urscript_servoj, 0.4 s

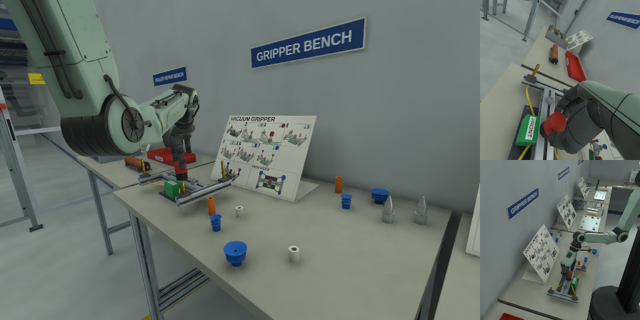R joints -8 9 94 19 -72 -32, 597 157 972, -1 0 -100, 77 63 -1, 37, tips 20 27 148, 31 84 150, 8 83 150, -13 52 67. Torso joints 841. Base. Camera -126 -319 1193, 92 31 -26, 30 -95 -7
servoj([-0.1444, 0.1567, 1.6479, 0.3352, -1.2563, -0.5536])
rq_move(173)
set_thumb([0.020, 0.027, 0.148])
set_index([0.031, 0.084, 0.150])
set_middle([0.008, 0.083, 0.150])
set_ring([-0.013, 0.052, 0.067])
set_torso([0.841])
set_base([0.000, 0.000, 0.0000])

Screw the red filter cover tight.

servoj([-0.2758, 0.1012, 1.7165, -0.0474, -1.1759, 0.0774])
rq_move(207)
set_thumb([0.021, 0.040, 0.146])
set_index([0.030, 0.078, 0.149])
set_middle([0.008, 0.078, 0.149])
set_base([0.000, 0.000, -0.0005])
